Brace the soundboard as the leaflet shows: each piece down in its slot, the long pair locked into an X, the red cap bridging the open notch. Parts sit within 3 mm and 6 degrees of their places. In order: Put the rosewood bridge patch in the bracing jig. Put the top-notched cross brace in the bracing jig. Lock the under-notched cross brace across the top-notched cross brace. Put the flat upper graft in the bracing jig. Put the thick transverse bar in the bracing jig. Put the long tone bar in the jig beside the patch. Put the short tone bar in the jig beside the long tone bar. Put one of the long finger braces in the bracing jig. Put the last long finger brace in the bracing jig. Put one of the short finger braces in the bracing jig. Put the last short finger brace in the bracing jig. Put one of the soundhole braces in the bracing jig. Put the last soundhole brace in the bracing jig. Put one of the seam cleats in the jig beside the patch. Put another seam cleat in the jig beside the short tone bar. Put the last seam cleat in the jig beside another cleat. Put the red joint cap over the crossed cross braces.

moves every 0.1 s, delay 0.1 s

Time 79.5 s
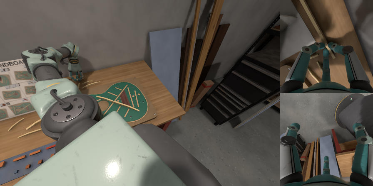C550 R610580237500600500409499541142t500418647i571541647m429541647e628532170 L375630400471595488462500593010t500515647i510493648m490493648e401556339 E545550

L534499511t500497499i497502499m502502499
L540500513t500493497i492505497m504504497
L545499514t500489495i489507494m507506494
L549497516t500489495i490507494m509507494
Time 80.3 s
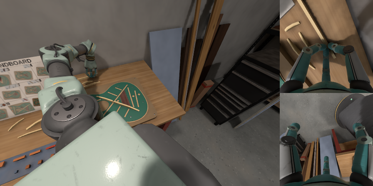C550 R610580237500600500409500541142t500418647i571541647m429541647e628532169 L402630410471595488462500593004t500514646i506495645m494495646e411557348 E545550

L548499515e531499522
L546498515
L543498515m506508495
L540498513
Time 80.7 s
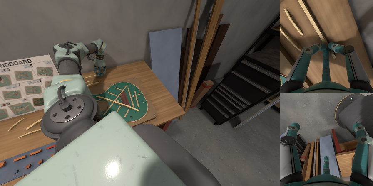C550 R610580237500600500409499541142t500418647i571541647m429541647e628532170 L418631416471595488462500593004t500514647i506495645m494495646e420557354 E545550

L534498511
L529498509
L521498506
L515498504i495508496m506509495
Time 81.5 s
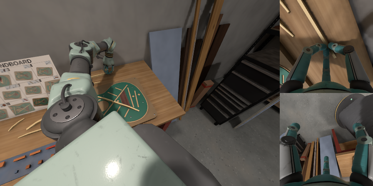C550 R610580237500600500409499541142t500418647i571541647m429541647e628532169 L432631421471595488462500593004t500515647i506496645m494496646e433558361 E545550

Lt500492496i497506497m504506496
L500498498t500497499i499502499m501502499
Lt500501500i501500500m499500500
Lt500502500i502499500m498499500
Lt500503500i503498500m497498500
Lt500504500i504498500m496498500
Lt500511499i513493500m486493500
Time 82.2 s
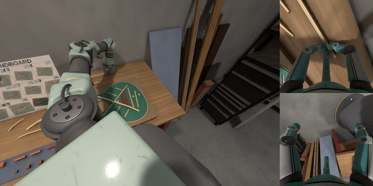C550 R610580237500600500409499541142t500418647i571541647m429541647e628532169 L432631421471595488462500593010t500518647i509494645m491494646e433558361 E545550

Lt500515499i518490501m482490500
Lt500510499
Lt500504500m487493501
Lm489494502
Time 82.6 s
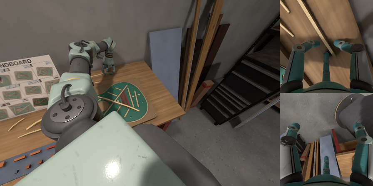C550 R610580237500600500409499541142t500418647i571541647m429541647e628532169 L432630421471595488462500593041t500532646i525485646m478487645e433558361 E545550

Lm490495502
L501499499m490495503
L501498499m490495503
L501497499m490495503
L501495498m489495503
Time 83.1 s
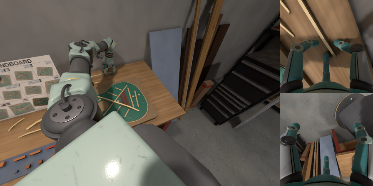C550 R610580237500600500409499541142t500418647i571541647m429541647e628532170 L432630421471595488462500593046t500532646i527484646m475485645e433558361 E545550

L500492498m490495503
L498484497500499499500m492496503
L493477496501499498500
L481475490502499494500m504502499
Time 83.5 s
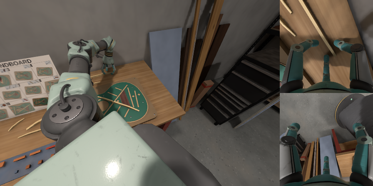C550 R610580237500600500409499541142t500418647i571541647m429541647e628532169 L432628421471595488462500593052t500532646i527484646m466480648e432557360 E545550

L468477485504499491500m507504498
L458486480505498488500m507504498
L454494479506498487500
L452498479506498487500
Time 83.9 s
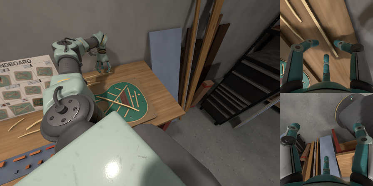C550 R610580237500600500409499541142t500418647i571541647m429541647e628532169 L423621417480598491461500592049t500532646i527484646m470483647e419554354 E545550

L452499480506498487500
L457499481505498489500
L465501483504499491500
L479501489503499494500
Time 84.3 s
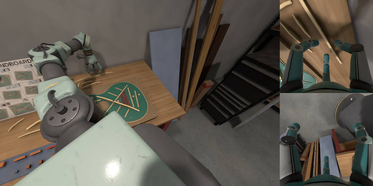C550 R610580237500600500409499541142t500418647i571541647m429541647e628532169 L408621411495600497459500591048t500532646i527484646m472484647e405555342 E545550

L489500494
hold
hold
hold
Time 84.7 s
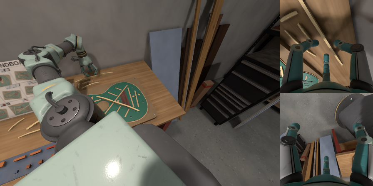C550 R611580237500600500409499541142t500418647i571541647m429541647e628532170 L403622409500600500458500591048t500532646i527484646m472484646e401556338 E545550

hold
hold
L510504502t500496500i497502500m504502500
L518510505t500490500i491505500m510505500
L518516505t500497499i496503499m504502499
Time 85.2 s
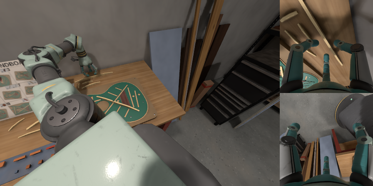C550 R610580237500600500409500541142t500418647i571541647m429541647e628532170 L403622409500600500458500591046t500531646i527484646m473484646e401556338 E545550

L510518503t500498500i498501500m502501500
L503515500t500499500i499501500m501501500
L500510498t500495499i495503498m506503498
L500505498t500498500i498501500m502501500
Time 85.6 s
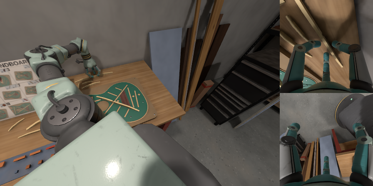C550 R610580237500600500409499541142t500418647i571541647m429541647e628532169 L407628411500600500458500591035t500525646i522487646m478487646e403556341 E545550

L500502498t500499500i498501500m502501500
Lt500496499i495503499m504503499
L500500499t500500501i500501500m500501500
Lt500497499i496502498m504502498
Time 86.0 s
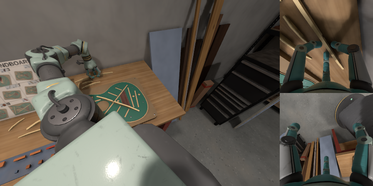C550 R610580237500600500409500541142t500418647i571541647m429541647e628532169 L408630411500600500458500591027t500522646i518489646m482489646e403556341 E545550

Lt500501500i500500501m500500501
Lt500497499i496502499m504502499
Lt500500501i501499501m499499501
Lt500496499i497502498m503502498
Lt500502501i503498501m497498501
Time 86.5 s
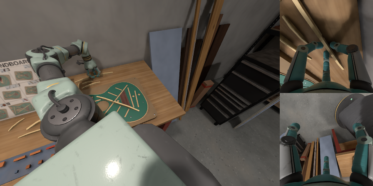C550 R610580237500600500409499541142t500418647i571541647m429541647e628532169 L408630411500600500458500591021t500519646i515491645m484491645e404556341 E545550

Lt500497501i499501502m501501502
hold
Lt500496501i497502501m503502501
Lt500495500i495503500m505503500
Lt500494500i495503500m505503500
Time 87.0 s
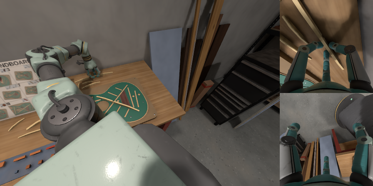C550 R610580237500600500409499541142t500418647i571541647m429541647e628532169 L407630411500600500458500591018t500517647i515492647m485492647e404556341 E545550

Lt500496500i495503500m505503500
L501497498t500500499i500500499m506503499
L501495498m506504499
L501492498m506505499
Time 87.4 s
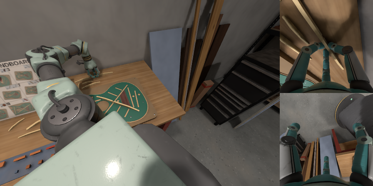C550 R610580237500600500409499541142t500418647i571541647m429541647e628532170 L408630411500600500458500591011t500514648i511493648m490493648e403556341 E545550

L500488499t500494498i495504498m503503498
L500484499t500489496i490507496m506505495
L500482498t500486494i487508493m509507492
L500482498i490507494m509509493
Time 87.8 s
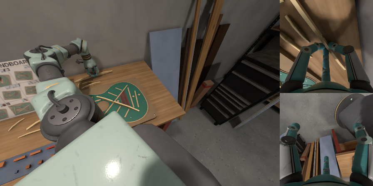C550 R610580237500600500409500541142t500418647i571541647m429541647e628532169 L408627411500600500458500591006t500514647i508494646m494494647e403556341 E545550

L500484499i492508495
L500488499t500489495
L500492499i493508496m508510494
hold
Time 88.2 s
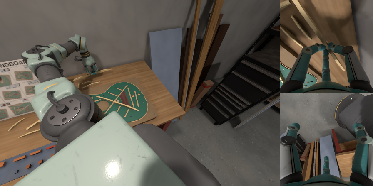C550 R610580237500600500409499541142t500418647i571541647m429541647e628532169 L408623411500600500458500591004t500513647i507494645m494494646e402555340 E545550

hold
hold
L505484493499499500500i494508494m507510493e498502496
L512471485499497500500e492502490
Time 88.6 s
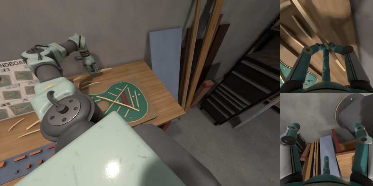C550 R610580237500600500409499541142t500418647i571541647m429541647e628532169 L408622410500600500458500591004t500514647i506495646m494495646e402555340 E545550

L527470469499492501500e483504481
L541479454498486501500t500488494i495508495m507510494e480506476
L550490442497482502500e481509476
L554496436496480501500
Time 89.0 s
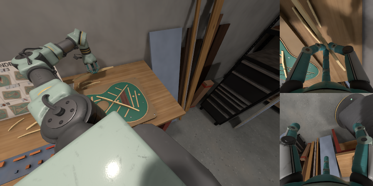C550 R610580237500600500409500541142t500418647i571541647m429541647e628532169 L417614400499600498449501586004t500514647i507495645m494495646e397556335 E545550

L555498433496479501500
L555498432495479501500i495509496m506510495
L554499432495478500500e497508494
L554501433495478500500e500509499
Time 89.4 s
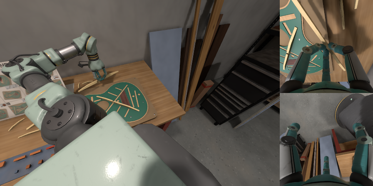C550 R610580237500600500409500541142t500418647i571541647m429541647e628532170 L435613379498600495430503571004t500514647i507495645m494495646e392559328 E545550

L554503433495478500500e504511504
L554503434495479500500i496508496m505510495e508509510
L550503441495481499500
L542504451496485499500
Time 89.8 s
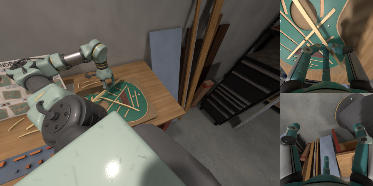C550 R610580237500600500409499541142t500418647i571541647m429541647e628532170 L453614358499599490414505552004t500514647i507495645m494496646e393562328 E545550

L528506467496490499500
L516507482t499487493i497509496
L507507493
L503506498499499499500
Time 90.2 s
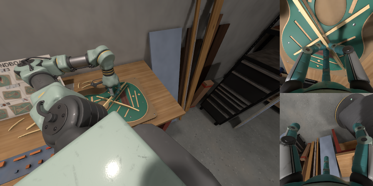C550 R610580237500600500409499541142t500418647i571541647m429541647e628532170 L463616347501599487409507542004t500514647i507495645m494496646e395563332 E545550

hold
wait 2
L500499499
hold
hold
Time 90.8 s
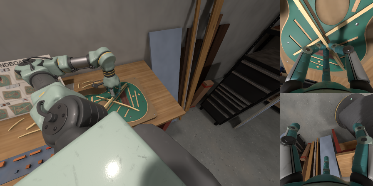C550 R610580237500600500409499541142t500418647i571541647m429541647e628532170 L463618347502599486409508541004t500515647i507496645m494496646e396563332 E545550

hold
hold
L499499499
Lt499486493i498509497
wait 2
L500503500500501502500
L501507500499501504500
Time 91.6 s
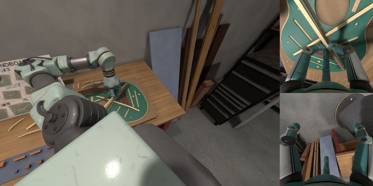C550 R610580237500600500409499541142t500418647i571541647m429541647e628532170 L463618347502599486409508541004t500515647i507496645m494496646e396563332 E545550

L501508501499501504500
L501506501t500488494i490506494m510507493
L501503502
L501501502500499500500
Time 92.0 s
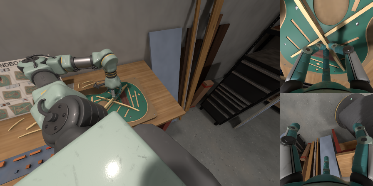C550 R610580237500600500409499541142t500418647i571541647m429541647e628532170 L463620348498599485409505542004t500514647i507495645m494496646e398561335 E545550

L501499503500498500500
L502499504
L501500503501498500500
L501501501502499499500
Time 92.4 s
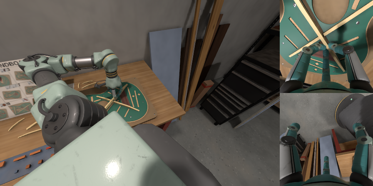C550 R610580237500600500409499541142t500418647i571541647m429541647e628532170 L464621349498599485409504540004t500514647i506495645m494495646e398561336 E545550

L500501499502500499500
L499501498502501499500
L498501498502502499500
L497500499
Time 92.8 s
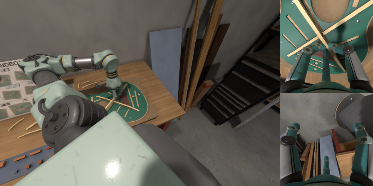C550 R610580237500600500409499541142t500418647i571541647m429541647e628532170 L464622349499599487408504540004t500514647i506495645m494495646e398561335 E545550

L497500500501503500500
L498500500502503502500
L500500499503502505500
L503501498505501507500
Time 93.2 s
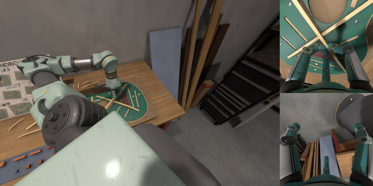C550 R610580237500600500409499541142t500418647i571541647m429541647e628532170 L463622350499599488410504543004t500514647i506495645m494495646e398561335 E545550

L504502497506500508500
L504502496507500507500
L502503496
L500503497504500502500
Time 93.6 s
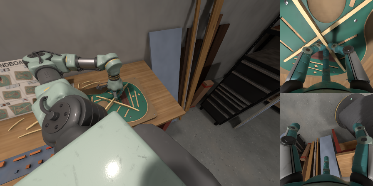C550 R610580237500600500409499541142t500418647i571541647m429541647e628532170 L464623349490599495410493543004t500514647i506495645m494495646e401559339 E545550

L499503498503500500500
L499503499503500499500
L499504499
L498504499502500499500
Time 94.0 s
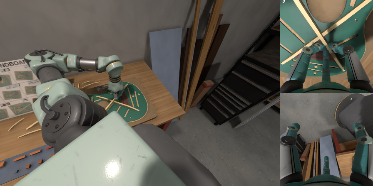C550 R610580237500600500409499541142t500418647i571541647m429541647e628532170 L465624349489599499410490543004t500514647i506495645m495495645e402558340 E545550

L498504499m509507494
hold
hold
hold
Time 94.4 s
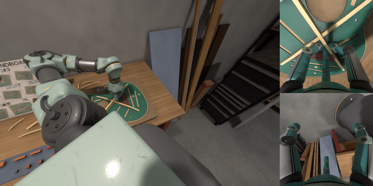C550 R610580237500600500409499541142t500418647i571541647m429541647e628532170 L464625349490599501410490543004t500514647i506495645m495495645e401559340 E545550

hold
hold
L499502499
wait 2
L499500499
L499499499t500491496i495504496m505505496
Lt500498498i502500499m497500499
L499498499t500503499i508497501m491497501
L499496499t500503500i509497502m490496502
L500494499t500503500i508497502m490497502
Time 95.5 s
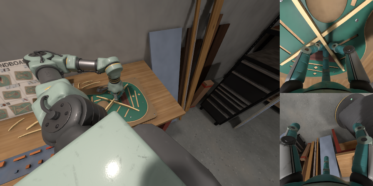C550 R610580237500600500409499541142t500418647i571541647m429541647e628532170 L464625349490599501410490543008t500515646i508494645m492494645e401559339 E545550

L500493500m496498501
L501494500i501499500m499500500
hold
L501497500t500499500
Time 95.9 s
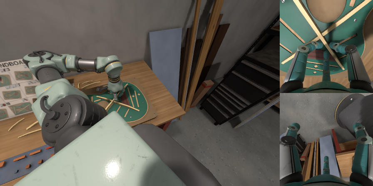C550 R610580237500600500409499541142t500418647i571541647m429541647e628532170 L465623349490599501410490543021t500518646i516491646m484491647e401558339 E545550

Lm501500500
L500498499
hold
hold
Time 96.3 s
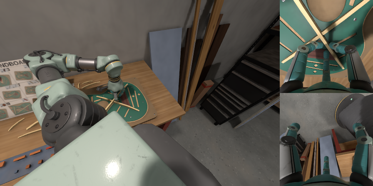C550 R610580237500600500409499541142t500418647i571541647m429541647e628532170 L465623349490599501410490543020t500517646i515491646m485491647e402558340 E545550

hold
Lt500496500i497502500m504503500
hold
Lt500496500i497502500m505503499
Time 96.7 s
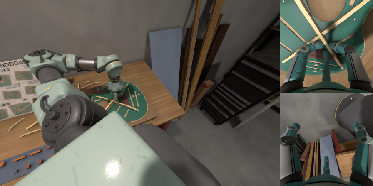C550 R610580237500600500409499541142t500418647i571541647m429541647e628532170 L465623349490599501410490543016t500515646i514492646m486492647e402558340 E545550

Lt500501500i496502500m505503499
Lm505503500
Li496502500
Li496503500m505503500
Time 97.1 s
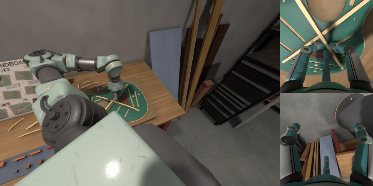C550 R610580237500600500409499541142t500418647i571541647m429541647e628532170 L465623349490599501410490543011t500516647i510494646m491494647e402558340 E545550

Li496503500m505504499
Li496503500
Lm502502499
Lt500494498i495503497m506504496
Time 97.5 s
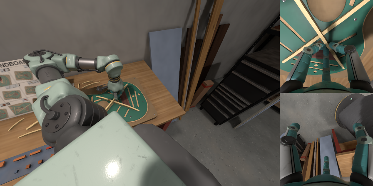C550 R610580237500600500409499541142t500418647i571541647m429541647e628532170 L465623349490599501410490543007t500517647i507496647m494496648e402558340 E545550

Lt500491496i491505493m511507493
Lt500489495i488507491m514508491
L499498499
L499497498499500500500t500489495m513508491
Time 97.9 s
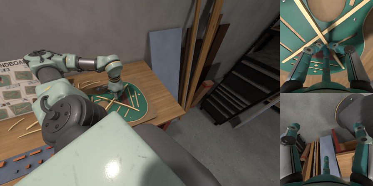C550 R610580237500600500409499541142t500418647i571541647m429541647e628532170 L465623349490599501410490543004t500516647i506496646m495497647e402558340 E545550

L498497497498500499500
L497497496498499498500
L497498497497500496500
L497499497496500495500e493510490
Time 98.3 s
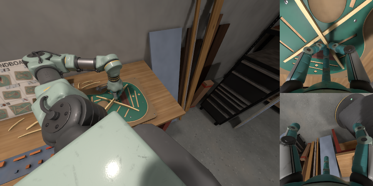C550 R610580237500600500409499541142t500418647i571541647m429541647e628532170 L464622348491600499410492543004t500516647i506496646m495497647e401559339 E545550

L498499499
L499499499497499498500
hold
L500499499499499501500
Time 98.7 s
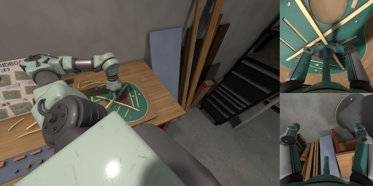C550 R610580237500600500409499541142t500418647i571541647m429541647e628532170 L464622348495600495410498543004t500516647i506496646m495497647e399561336 E545550

L501499499501500502500
L501499499502500503500
hold
L500499500501500502500
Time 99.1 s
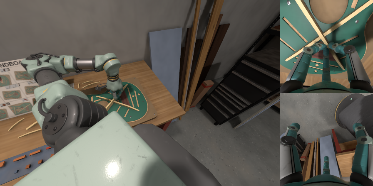C550 R610580237500600500409499541142t500418647i571541647m429541647e628532170 L464622348493600496409495542004t500516647i506496646m495497647e400560337 E545550

hold
hold
hold
L499499499500500499500
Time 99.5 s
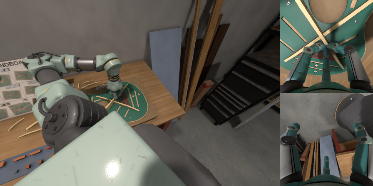C550 R610580237500600500409499541142t500418647i571541647m429541647e628532170 L464622348491600496410494542004t500516647i506496646m495497647e400560338 E545550

L499499499499499499500
L499499499499499498500
L499499499498498497500
L498499499498499497500
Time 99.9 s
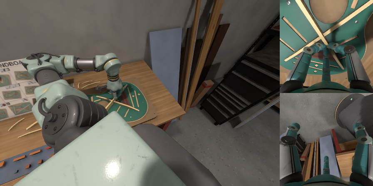C550 R610580237500600500409499541142t500418647i571541647m429541647e628532170 L464622348493600495409496542004t500516647i506496646m495497647e400560338 E545550

L498499499498499497500
L499499499498499498500
hold
hold
